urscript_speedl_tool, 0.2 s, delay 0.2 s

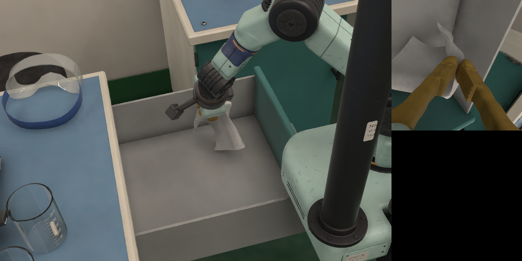R -35 748 816, -13 82 55, -19 -57 80, 1. Camera 889, -5 71 70, 100 7 0

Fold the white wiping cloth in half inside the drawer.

speedl(in_tool([0.012, -0.017, -0.012, 0.20, -0.02, -0.01]), a=5)
rq_move(246)
